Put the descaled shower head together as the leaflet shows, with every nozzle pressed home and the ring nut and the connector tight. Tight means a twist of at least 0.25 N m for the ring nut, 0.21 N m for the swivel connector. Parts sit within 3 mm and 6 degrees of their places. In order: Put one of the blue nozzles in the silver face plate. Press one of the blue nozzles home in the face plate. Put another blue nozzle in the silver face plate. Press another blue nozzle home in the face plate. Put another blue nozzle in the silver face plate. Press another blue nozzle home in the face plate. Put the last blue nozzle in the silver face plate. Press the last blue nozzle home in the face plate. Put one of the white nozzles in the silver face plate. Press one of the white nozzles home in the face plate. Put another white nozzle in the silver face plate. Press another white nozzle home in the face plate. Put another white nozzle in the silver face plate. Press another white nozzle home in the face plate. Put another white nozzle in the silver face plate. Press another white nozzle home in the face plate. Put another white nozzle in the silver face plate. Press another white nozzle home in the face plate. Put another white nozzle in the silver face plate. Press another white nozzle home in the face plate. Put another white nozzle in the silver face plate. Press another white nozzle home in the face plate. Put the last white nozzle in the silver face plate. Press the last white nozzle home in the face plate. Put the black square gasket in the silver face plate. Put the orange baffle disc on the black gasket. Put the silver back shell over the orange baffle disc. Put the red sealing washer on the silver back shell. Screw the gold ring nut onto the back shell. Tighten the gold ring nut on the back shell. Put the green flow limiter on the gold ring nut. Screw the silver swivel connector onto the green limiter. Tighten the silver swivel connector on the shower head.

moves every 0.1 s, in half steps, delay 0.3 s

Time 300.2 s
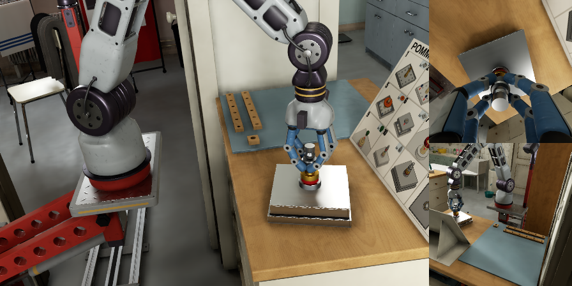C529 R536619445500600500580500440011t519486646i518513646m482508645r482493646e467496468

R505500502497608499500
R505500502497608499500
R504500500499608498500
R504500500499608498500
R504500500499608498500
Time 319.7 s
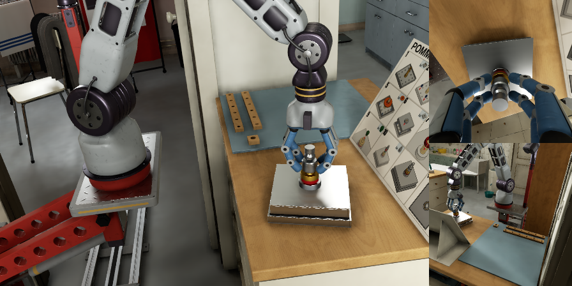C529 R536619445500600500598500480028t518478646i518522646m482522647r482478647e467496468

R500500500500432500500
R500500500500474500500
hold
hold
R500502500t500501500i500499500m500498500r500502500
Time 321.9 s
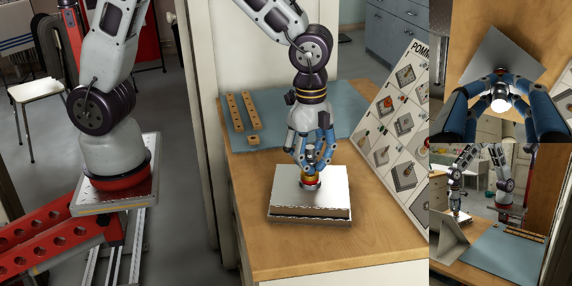C529 R536620445500600500595500532006t519489645i518510645m482509646r482490646e468496468

R501498502499608498500i500481490m500479489r500522489
R501498502500608500500
R501498502500608500500
R501498502497608499500
R501498502497608499500
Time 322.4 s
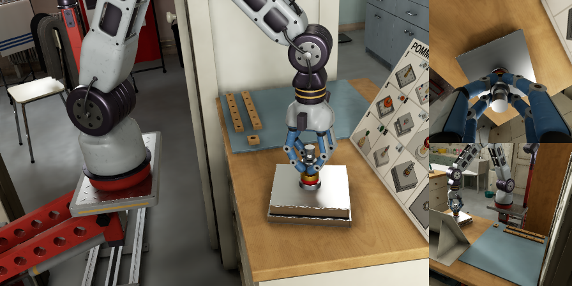C529 R536620445500600500578500438005t519489645i518510645m482509646r482490646e468496468

R501498502499608498500
R503498501499608498500
R503498501499600498500
R503498501500564500500
R503498501500524500500
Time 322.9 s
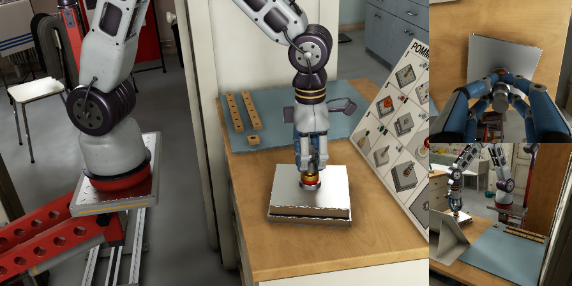C529 R536620445500600500490500400005t519490645i518510645m482509646r482490646e468496468

hold
hold
R503498501499536498500
R503498501499574498500
R503498501499588498500
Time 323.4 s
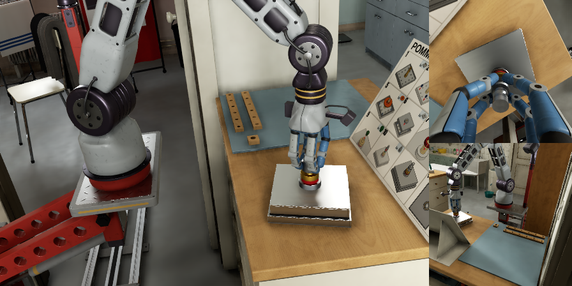C529 R536620445500600500445500417005t519490645i518510645m482509646r482490646e468496468

R503498501500582500500
R502498499500552500500
hold
hold
hold
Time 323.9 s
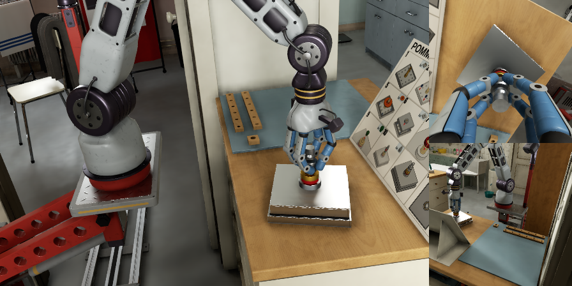C529 R536620445500600500408500460005t519490645i518510645m482509646r482490646e468496468

Rt499509496i500484492m500482491r500518491
R503496501t499501499i500494497m500494496r500507496
Rt499492501i500507500m500508500r500493500
Rt499489502i500511502m500512501r500488501
Rt499489501i500511501m500513501r500487501
R500498500500494500500t500494501i500509501m500510501
R500500500500454500500t500498500i500503500m500504500r500497500
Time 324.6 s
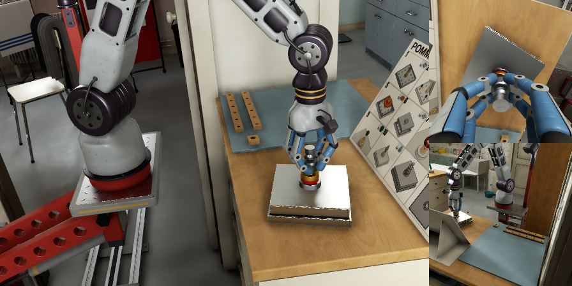C529 R536620445500600500405500468013t519485646i518514645m482513646r482487646e468496468

R499500498500412500500m500499500
R499502498501392502500t500501500i500498500m500498500r500501500
R500500500501388502500
R500500500500386500500i500499500
R498500501500386500500
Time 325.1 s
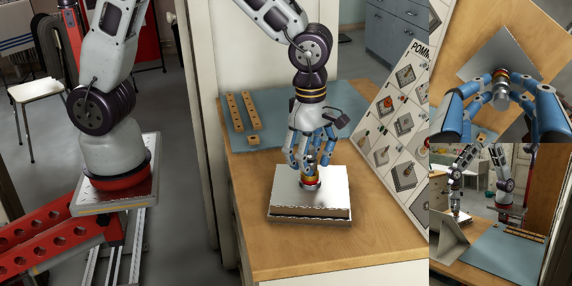C529 R536619445500600500427500431030t518477647i518523647m482523647r482477647e468496468

R500502500501388502500
R500500500503388501500
R500500500503386501500
R500500500500394500500
R500500500500434500500
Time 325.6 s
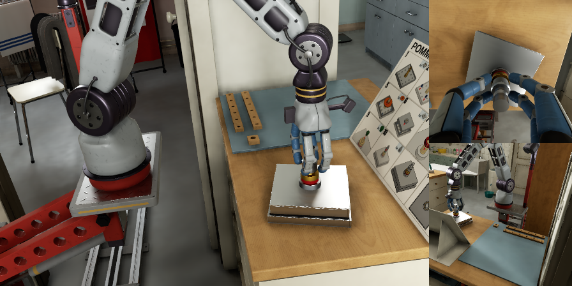C529 R536620445500600500523500403028t518478647i518522647m482522647r482478647e468496468

R500498500500476500500
R500500500
hold
Rt500502500i500498500m500498500r500502500
R500502500t500505500i500495500m500495500r500505500
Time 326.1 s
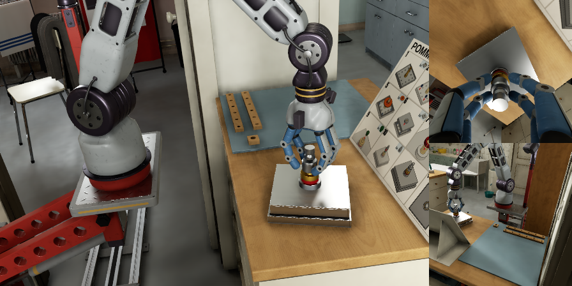C529 R536619445500600500575500434028t518478647i518522647m482522647r482478647e468496468

Rt500505500i500495500m500495500
Rt500505500i500495500m500495500r500505500
Rt500505500i500495500m500495500r500505500
Rt500505500i500495500m500495500r500505500
Rt500505500i500495500m500495500r500505500
Rt500506500i500495500m500500499r500501500
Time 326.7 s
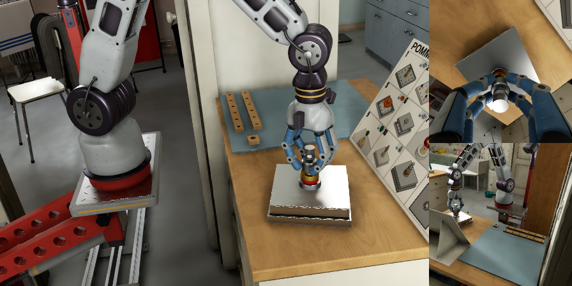C529 R536620445500600500575500434016t518484647i518516647m482516647r482483647e468496468

Rt500506499i500499499m500500499
Rt500507499i500500499
Rt500505498i500494498m500495498r500506498
Rt500510495i500485494m500486495r500515494
R502500499500504500500t500515492i500477490m500478491r500522490
R502500499500534500500i500480491m500480491r500520491
R500500500500566500500t499510495i500485493m500485493r500516493
R500500500499580498500m500486494
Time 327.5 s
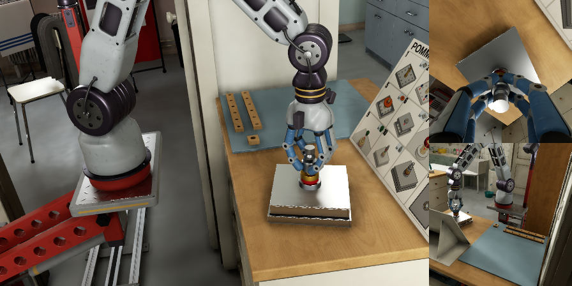C529 R536620446500600500575500434004t519491647i518511646m482514646r482487647e468496468

R500500500499576498500
R500500500500548500500t499512494i500483492m500483492r500518492
R500498500500520500500t499513494i500481491m500481491r500520491
Rt499515492i500479489m500479489r500522489
Rm500479490
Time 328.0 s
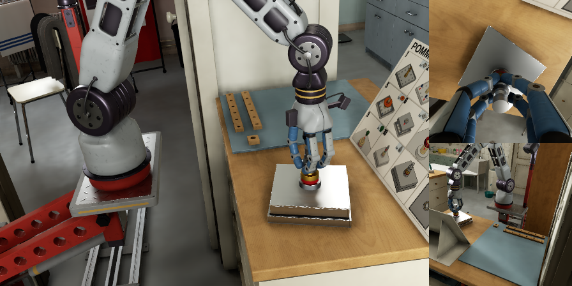C529 R536620445500600500531500405000t520492646i518509646m482512646r482489646e468496468

R500498500500500500500i500479489m500479490
Rt498512494
R500500500500516500500
R500500500500542500500
R500500500500546500500
R500500500500526500500
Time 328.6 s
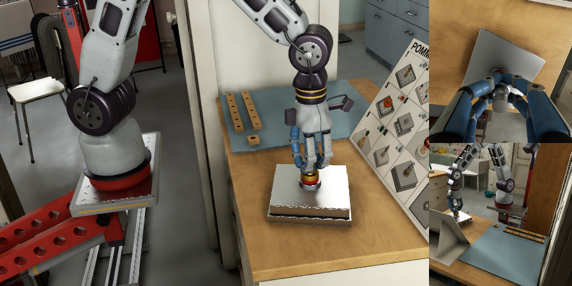C529 R536620445500600500524500403000t520496645i518508646m482511646r482489646e468496468

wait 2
R500498500
Rt499503497i500488493m500487494r500514493
R500496500t499489501i500504499m500501499r500500498
Rt499480502i500515501m500511501r500489500
Rt499480503i500517502m500513501r500487501
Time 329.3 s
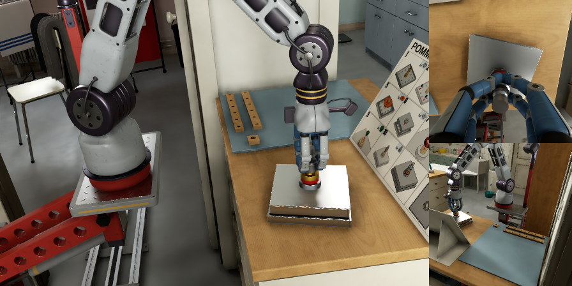C529 R536620445499600500501500400000t520497644i518508646m482511646r482488646e468496467

R501498502t498483502i500517502m500513501r500487501
Rt499495500i500507500m500505500r500494500
Rt499500500i500501500m500501500r500499500
hold
Rt500502500
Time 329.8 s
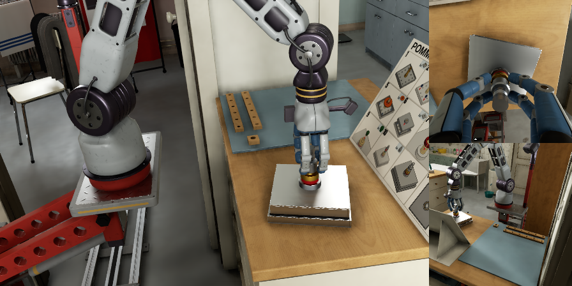C529 R537620445500600500499500400032t519475647i518523647m482523646r482477646e468496468

R500496500t500498500i500502500m500503500r500498500
R500478500t500494500i500506500m500506500r500494500
R498454501t500491500i500509500m500509500r500491500
R496426502t500489500i500511500m500511500r500489500
R494404501t500489500i500511500m500511500r500489500
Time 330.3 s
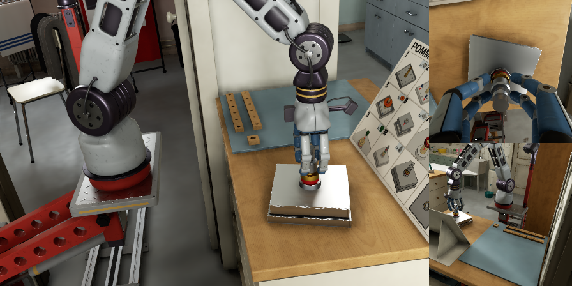C529 R536619445500600500499500400035t518474647i518526647m482526646r482474646e468496468

R488394504t500491500i500510500m500510500r500490500
R480394506t500494500
R477406508
R477424508
R481446507
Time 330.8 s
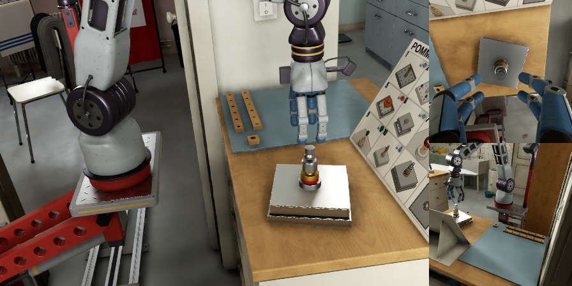C529 R534596446500600500499500400066t518459647i518541647m482541647r482459647e456490471

R487462505
R494482501
R498494501
hold
hold
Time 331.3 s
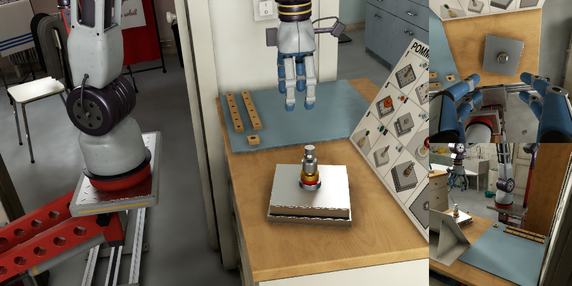C529 R529580448500600500499500400070t518457647i518542647m482542647r482457646e445487475

hold
hold
hold
hold
hold
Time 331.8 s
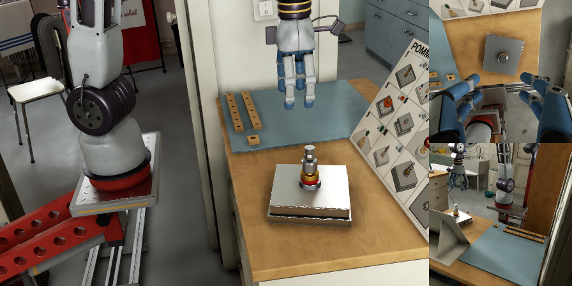C529 R529580448500600500499500400070t518457647i518542647m482542647r482457646e445486475

hold
hold
hold
hold
hold
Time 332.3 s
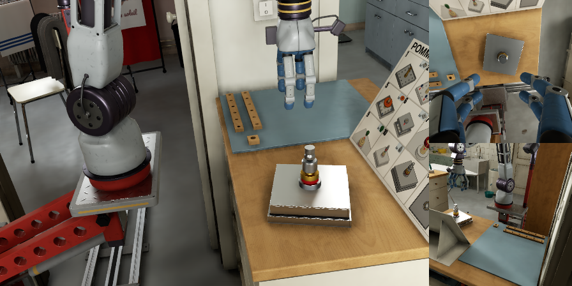C529 R529580448500600500499500400070t518457647i518542647m482542647r482457646e445486475

done
